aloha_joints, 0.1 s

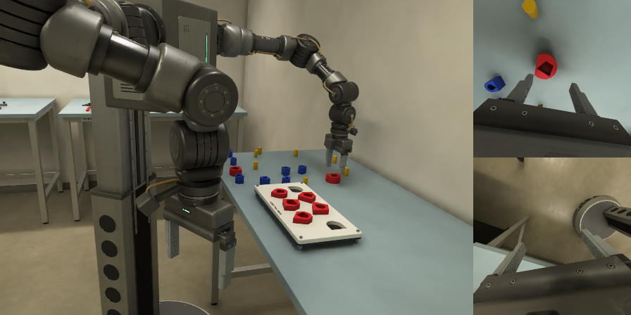R joints 103 76 -125 123 -69 -9 -114, 346 -476 1008, 0 0 -100, -92 38 0, 110. L joints 88 40 -126 79 -53 5 -11, 547 404 921, 0 0 -100, 62 -79 0, 72. Torso joints 884. Base. Camera 538 -934 1357, -27 91 -31, 96 29 4
[1.544, 0.706, -2.206, 1.384, -0.921, 0.094, -0.188, 0.65, 1.801, 1.334, -2.185, 2.139, -1.209, -0.159, -1.991, 1.00, 0.884, 0.000, 0.000, 0.000]

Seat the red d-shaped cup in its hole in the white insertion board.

[1.499, 0.727, -2.157, 1.315, -0.938, 0.099, -0.302, 0.65, 1.801, 1.333, -2.185, 2.139, -1.209, -0.160, -1.989, 1.00, 0.885, 0.000, 0.000, 0.000]
